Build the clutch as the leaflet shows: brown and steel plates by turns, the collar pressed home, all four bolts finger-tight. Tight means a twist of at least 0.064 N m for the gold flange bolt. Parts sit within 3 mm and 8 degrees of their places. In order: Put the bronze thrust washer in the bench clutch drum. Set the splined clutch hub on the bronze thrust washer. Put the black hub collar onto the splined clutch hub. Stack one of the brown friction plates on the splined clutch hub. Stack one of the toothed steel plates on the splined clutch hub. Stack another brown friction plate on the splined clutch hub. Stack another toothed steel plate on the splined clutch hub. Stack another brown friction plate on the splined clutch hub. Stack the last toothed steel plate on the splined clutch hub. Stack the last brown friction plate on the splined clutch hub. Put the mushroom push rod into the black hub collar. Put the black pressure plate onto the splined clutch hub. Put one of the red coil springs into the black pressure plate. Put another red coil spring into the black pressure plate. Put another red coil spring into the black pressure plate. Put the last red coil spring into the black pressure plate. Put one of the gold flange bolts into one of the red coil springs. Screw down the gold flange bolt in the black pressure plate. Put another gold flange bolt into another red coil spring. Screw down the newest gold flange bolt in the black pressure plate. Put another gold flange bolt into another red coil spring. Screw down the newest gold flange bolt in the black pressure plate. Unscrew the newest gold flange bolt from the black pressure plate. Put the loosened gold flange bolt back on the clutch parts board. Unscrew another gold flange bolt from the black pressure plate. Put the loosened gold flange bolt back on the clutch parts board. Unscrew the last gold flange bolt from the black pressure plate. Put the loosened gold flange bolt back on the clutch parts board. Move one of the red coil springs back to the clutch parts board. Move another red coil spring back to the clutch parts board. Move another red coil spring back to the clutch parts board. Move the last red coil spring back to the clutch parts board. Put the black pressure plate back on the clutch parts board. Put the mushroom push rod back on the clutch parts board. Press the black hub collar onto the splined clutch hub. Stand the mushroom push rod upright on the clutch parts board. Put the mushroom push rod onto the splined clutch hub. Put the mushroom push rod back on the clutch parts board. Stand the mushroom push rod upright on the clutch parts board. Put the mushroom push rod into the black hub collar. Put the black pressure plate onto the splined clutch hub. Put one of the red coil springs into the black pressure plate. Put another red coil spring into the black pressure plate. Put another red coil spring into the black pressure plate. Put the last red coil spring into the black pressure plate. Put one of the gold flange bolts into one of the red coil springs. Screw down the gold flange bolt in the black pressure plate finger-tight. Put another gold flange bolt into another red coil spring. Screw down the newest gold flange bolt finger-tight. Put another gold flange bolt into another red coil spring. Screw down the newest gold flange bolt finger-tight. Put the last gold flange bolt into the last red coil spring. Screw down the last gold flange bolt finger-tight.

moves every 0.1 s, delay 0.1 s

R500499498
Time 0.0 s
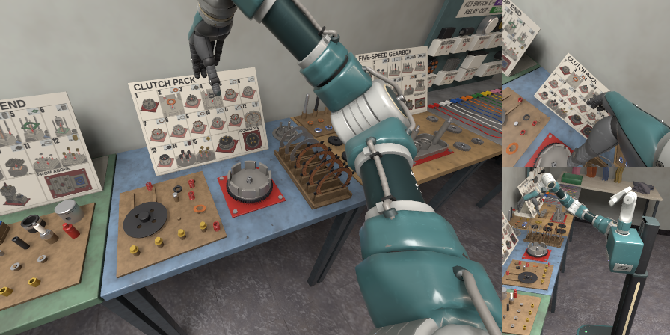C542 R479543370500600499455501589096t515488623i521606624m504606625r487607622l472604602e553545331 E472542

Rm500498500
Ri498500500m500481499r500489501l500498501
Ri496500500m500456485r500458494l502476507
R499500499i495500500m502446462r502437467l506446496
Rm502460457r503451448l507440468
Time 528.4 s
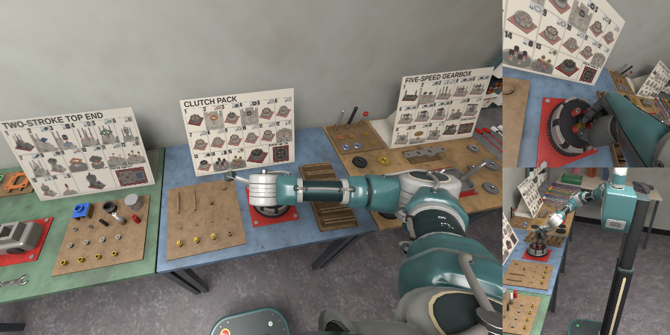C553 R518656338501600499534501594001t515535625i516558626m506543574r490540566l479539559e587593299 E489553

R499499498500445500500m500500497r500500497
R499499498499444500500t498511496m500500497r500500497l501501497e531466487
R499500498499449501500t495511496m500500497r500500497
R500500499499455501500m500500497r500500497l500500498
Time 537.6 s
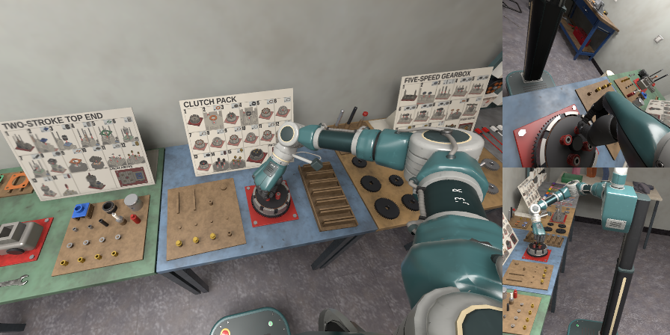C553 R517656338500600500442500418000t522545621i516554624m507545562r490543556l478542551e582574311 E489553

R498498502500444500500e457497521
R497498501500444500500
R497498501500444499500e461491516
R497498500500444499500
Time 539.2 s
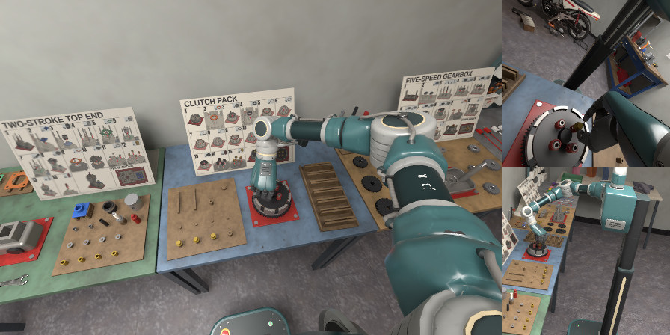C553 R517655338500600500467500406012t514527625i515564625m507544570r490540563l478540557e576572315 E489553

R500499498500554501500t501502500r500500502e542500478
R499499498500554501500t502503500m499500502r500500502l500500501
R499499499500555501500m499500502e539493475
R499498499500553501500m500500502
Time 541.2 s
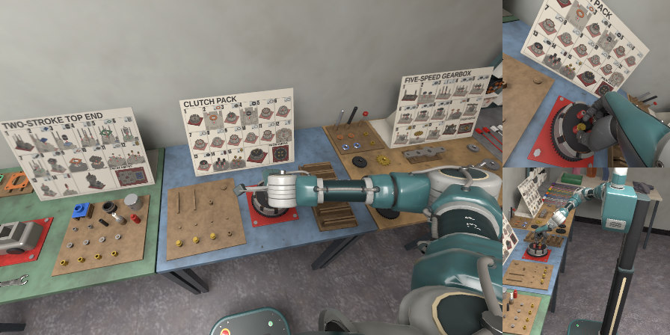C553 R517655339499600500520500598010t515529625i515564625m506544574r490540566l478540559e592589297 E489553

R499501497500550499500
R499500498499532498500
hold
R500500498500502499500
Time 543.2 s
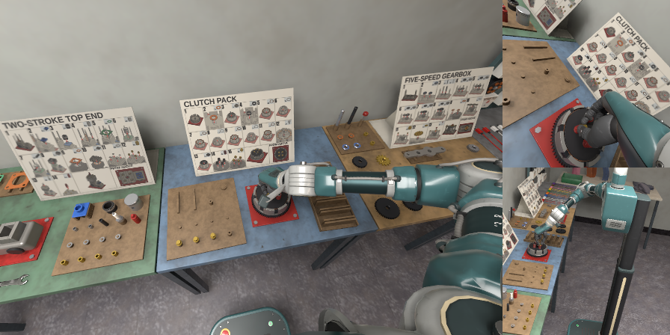C553 R517656338500600499440501580000t518539623i517555624m506544568r490540560l479540555e603577293 E489553

R501500502500469500500t499507498m500500497l500501498
R501500502500475501500i500494498m500500497r500501498l500501498e494475513
R501500501500478501500m500500497r500501498l500501498
R501500502501479500500m500501498
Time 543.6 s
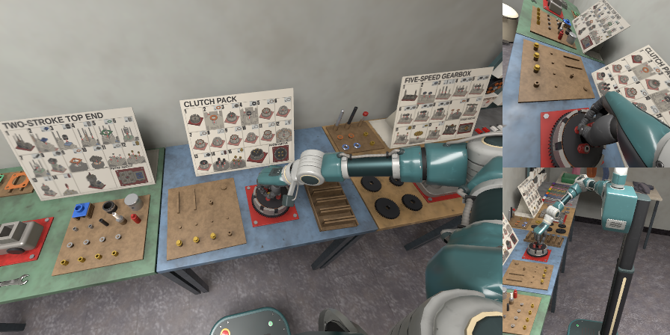C553 R517656338500600499411501546000t519541623i517553624m506544564r490541557l478541552e602566298 E489553

R501500502501479499500t497506498i501493498r499501499e494497506
R501500502500476499500r499501499e498515499
R501501502500471500500e499526496
R500500502500468501500e495529498
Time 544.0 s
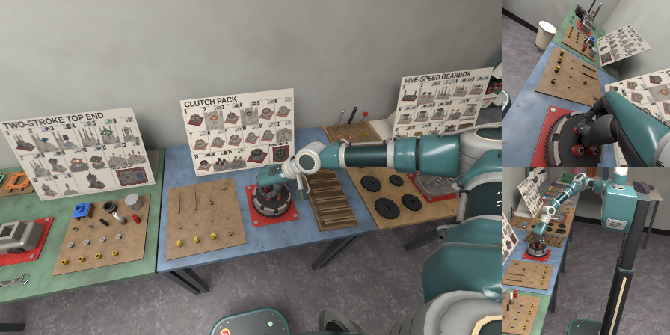C553 R517656338501600499401501514000t521542623i516554624m506545563r490542556l478542551e600564301 E489553

R500500502500465500500t495506498i501492497r500501500
R500501502500456500500
R499500503500447500500
R498499503500443500500e458507527
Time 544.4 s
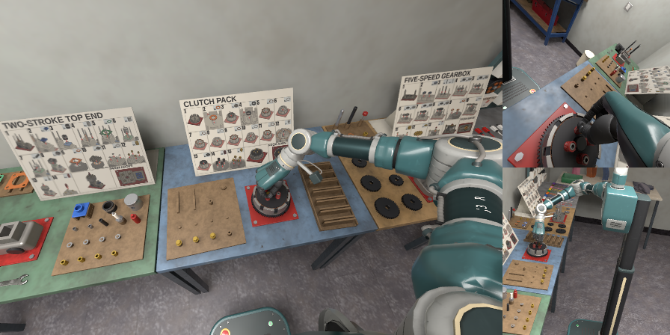C553 R517656338500600500415500447000t521545622i516554625m506545563r490543556l478542551e590574306 E489553

R498499502500448500500
R498498502500468500500
hold
hold
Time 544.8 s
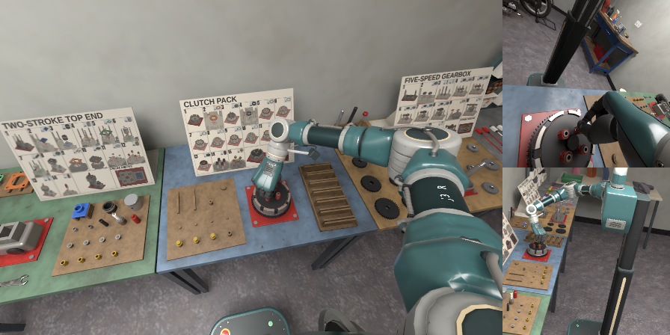C553 R518656338500600499451499413000t522546622i516554625m506545563r490543556l478542551e580576312 E489553

R499499499500500500500
R499500499
hold
hold
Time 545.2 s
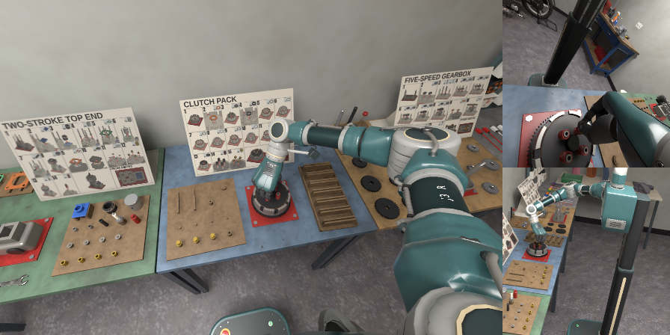C553 R518656338500600499451499413000t521545622i516554625m506545563r490543556l478542551e580576312 E489553

hold
Rt495502499i502492497
Rt494495501i500499499m500498503r500499502l500500502
Rt494487502i499507500m500498509r500498506l501498507
Rt493484503i498510501m500499506r500498509l501498505
Rt493482503i499509501m500500504l500499503
Rt491481503m500500502r500499504l500500502
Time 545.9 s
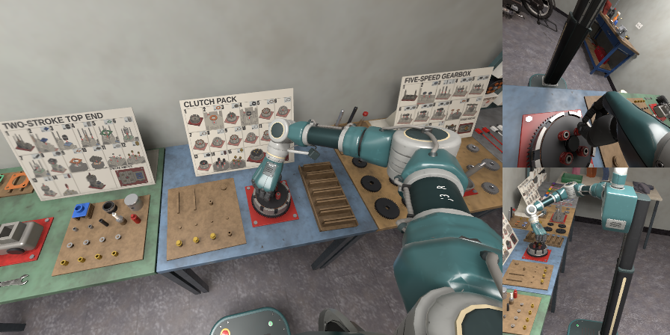C553 R518656338499600500451499413004t518534624i515563625m506543570r490541564l478540557e580576312 E489553

Rt493487501m500500502
Rt499498500m500500502
R499498498t502503500m500500502l500500501
R498497500t503505500
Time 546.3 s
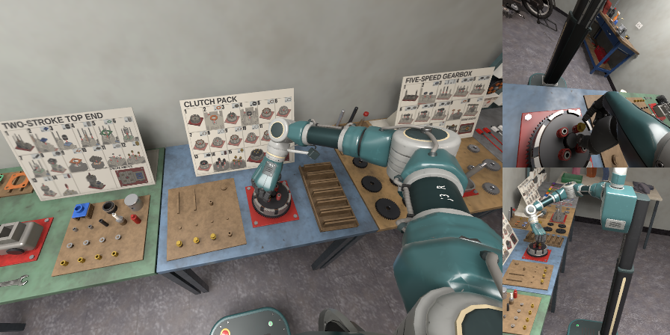C553 R518656338499600499451499413015t513524625i515565626m507543573r490540566l478540558e581576311 E489553

R497496501500501499500
R498496502501504499500l501500501
R498496501501513499500t500501500
R499497500501529500500
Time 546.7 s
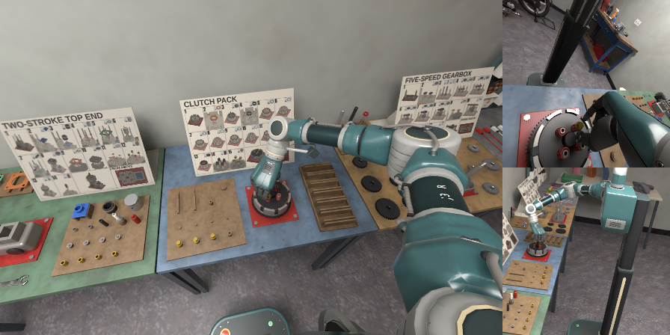C553 R517654339501600500443500418011t515528625i515565626m507543574r490540566l479540559e582575311 E489553

R500498499501540500500e531496482
R501499498501544501500
R499498499501545501500
R499499499500546501500e527491480
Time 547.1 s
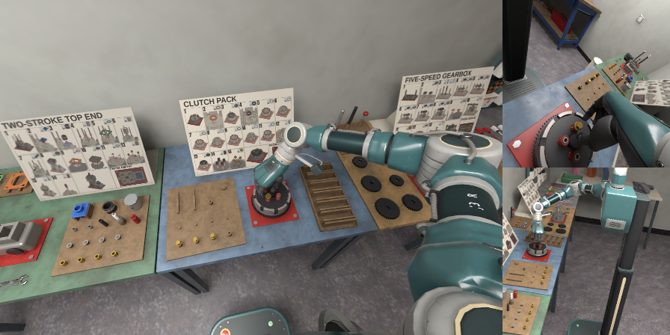C553 R517654339501600500406501467011t515529625i515565626m507543574r490540566l479540559e595573302 E489553

R499499499500543501500
R499499499501536501500
R499499498501531500500
R498498498501525500500
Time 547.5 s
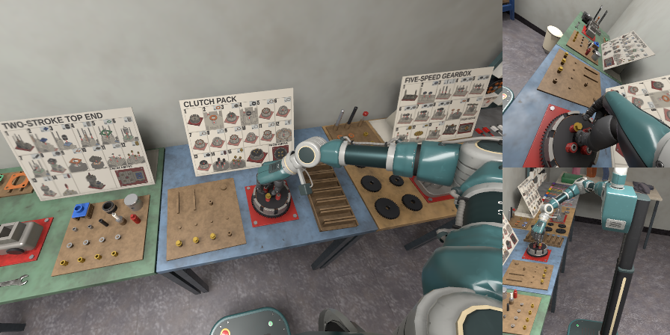C553 R517654340501600500402501522011t515529625i515565626m507543574r490540566l479540559e602568297 E489553

R498498498500513501500
hold
hold
hold
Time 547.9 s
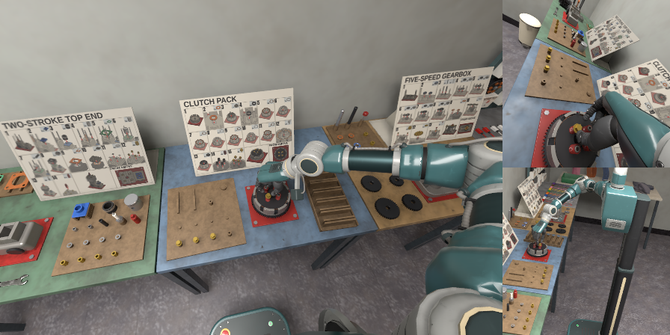C553 R517653339500600500406500533011t515529625i515565626m507543574r490540566l479540559e603568296 E489553

hold
hold
R500500498
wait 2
R499499498
hold
R499500498501505500500e503503496
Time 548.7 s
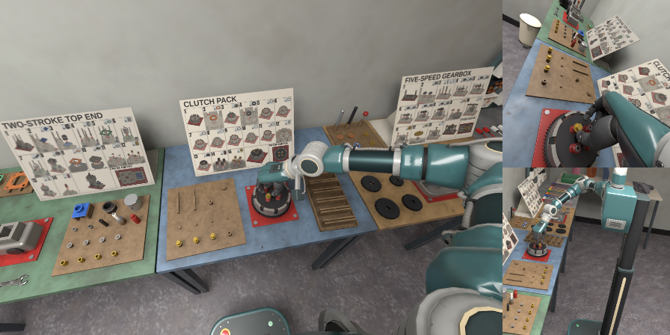C553 R517653339500600500405500533011t515529625i515565626m507543574r490540566l479540559e603568296 E489553

R499501497500516500500e506514489
R500501496500526500500e508522483
R501501497501531500500e506524483
R500501498501530500500
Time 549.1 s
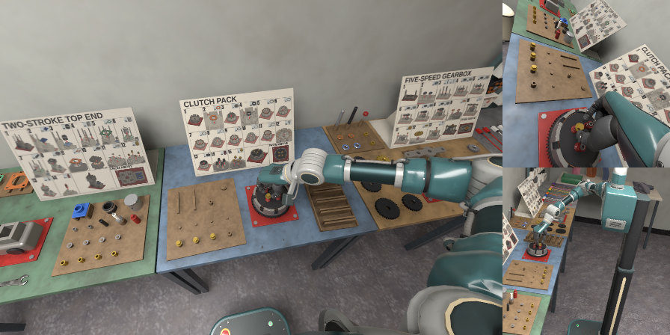C553 R517654338501600500418501557011t515529625i515565626m507543574r490540566l479540559e605573292 E489553

R499504500501524501500
R498506500501516501500
R499505499501508500500
hold
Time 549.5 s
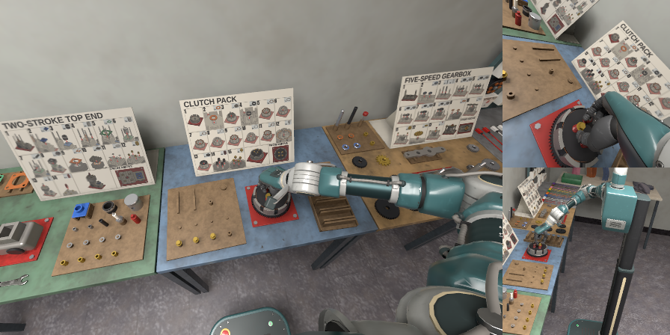C553 R518656338500600500439500580011t515529625i515565626m507543574r490540566l479540559e605581288 E489553

hold
hold
R499500498
R499501498
hold
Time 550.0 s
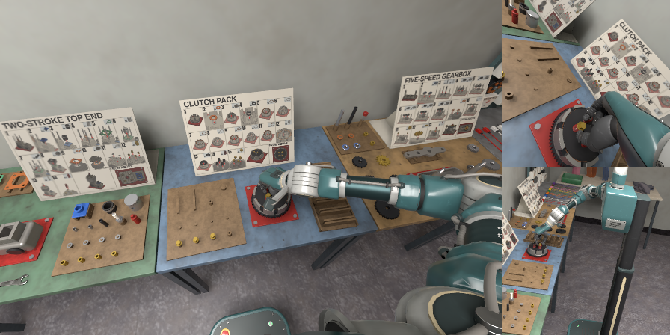C553 R518656338500600501439499580011t515529625i515565626m507543574r490540566l479540559e605582288 E489553

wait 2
Rt500506500i501495500
hold
Rt500506500i500494500
Rt500506500i500494500
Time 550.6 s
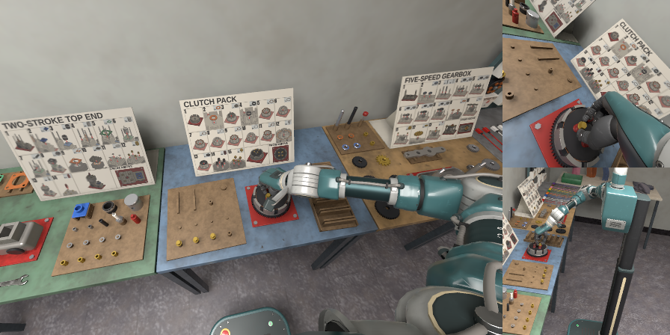C553 R518657338500600501439500580005t515533625i516562626m507543574r490540566l479540559e605582288 E489553

Rt499506500i500494500
Rt500506498i501494498
Rt501514494i502486494m500500498r500500498l500500498
Rt503522490i504479490m500500497r500500497
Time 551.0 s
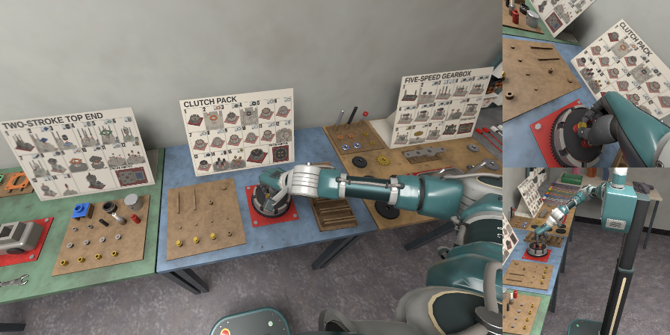C553 R518656338500600501439499580000t515536625i516559626m507543574r490540566l479540559e605582288 E489553

Rt503523490i504478490m500500497r500500497l501500497
Rt503523491m500500497r500500497
R499499499m500500497r500500497l501500498
Rm500500497r500500497l500500498
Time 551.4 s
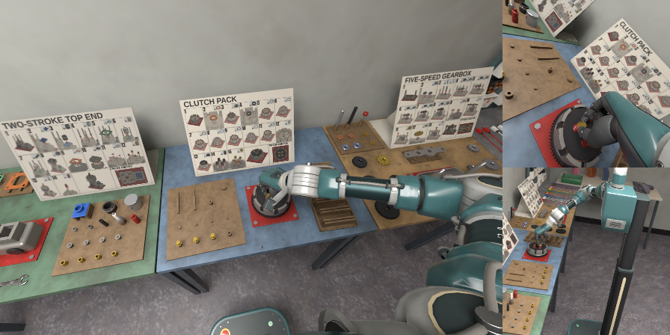C553 R518657338500600501440499580000t516537624i519558625m507543570r490540562l479540556e605582288 E489553

Rm500500497r500500497l500500498
hold
Ri500478490m500500497r500501497l500501498
R499499498499495500500
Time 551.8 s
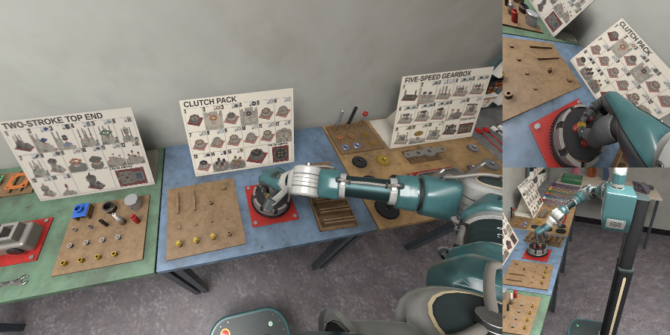C553 R518657338500600501440499580000t517537624i519558625m507543566r490540559l479540553e604582288 E489553

R499499498499487500500
R499499499500482500500m500501498r500501499l500501498
R499499499500480500500
R499500498499479500500
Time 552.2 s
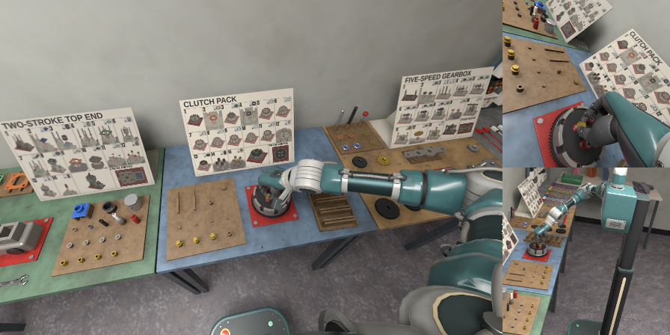C553 R518657338500600500423500563000t518537624i518558625m507544563r490541557l478541551e605577290 E489553

R499500498499479500500m500501499r499501499
R498499498500484500500
hold
R499499497500498500500t497523490r500502499
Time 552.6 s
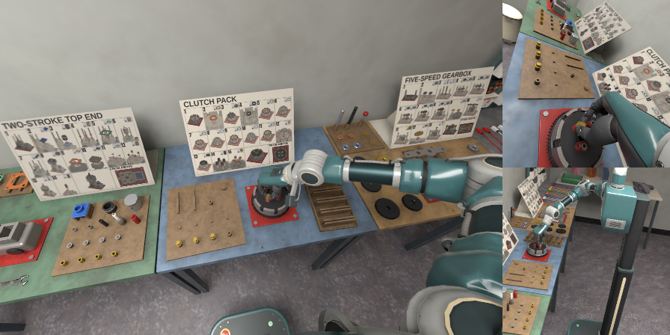C553 R517657338500600500411500546000t521537625i518558625m507545562r490542556l478542551e604574292 E489553

hold
hold
Rt500518493i501483493
Rt499512496i499487495
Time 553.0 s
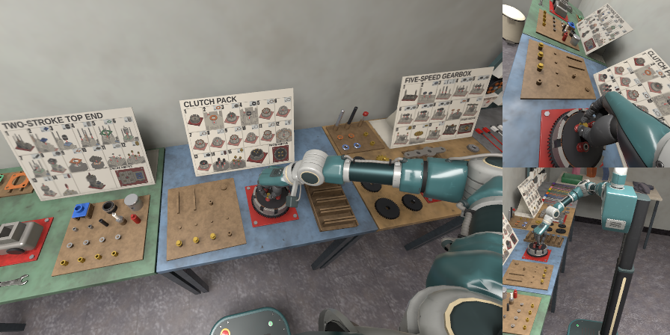C553 R518657338500600500411500545000t517538624i519557625m507545562r490543555l478542551e604574292 E489553

R499500500500497499500t499508498i499491497
R499500500500487499500t500509497
R500500500500481499500t502513496i502489496e495491509
R500500501501487500500t501516494i502487495
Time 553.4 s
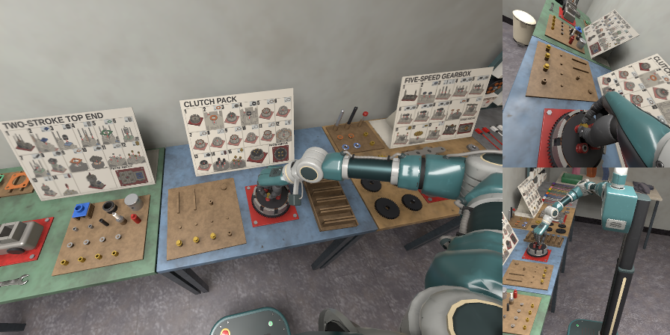C553 R517656338500600499406500534000t517537624i516557625m507545562r490543555l478542551e604573294 E489553

Rt500517493i502484493
Rt499519492i503482492
Rt500521491i504480491
Rt499514495i502487495
R500500500t500503499i501497499
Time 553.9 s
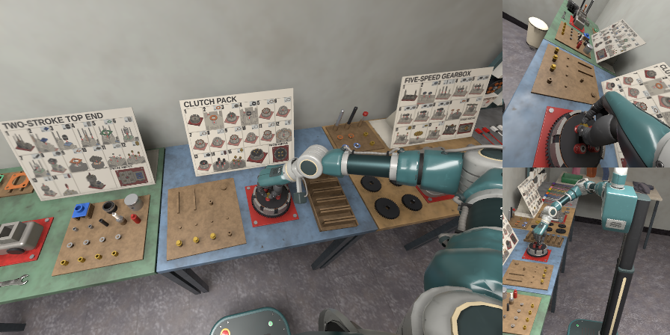C553 R517656338500600500404500527000t518538624i516556625m507545562r490543555l478542551e603571295 E489553

Rt500499500i500501500
Rt500498500i500501500
Ri499502500
Rt499498500i499502500
Rt498493500i499507500m500500502r500499502l500499501
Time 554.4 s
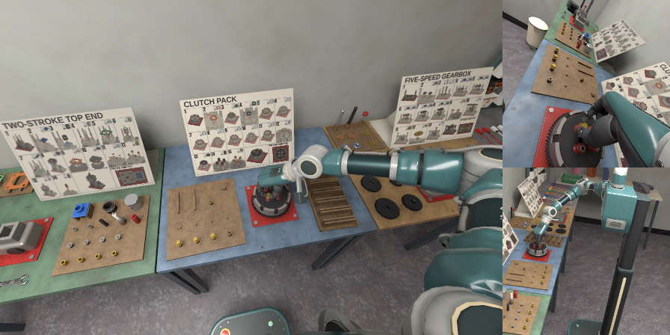C553 R517657338500600500404500527001t518536624i516558625m507545562r490543555l478542551e603571295 E489553

Rt497492500i499507500m500499507r500496504l501498505
Rm500499505r500499505l500499504
Rt499498500i500501500m500499507r500499503l501498504
Rm499500505r500501504l500499504
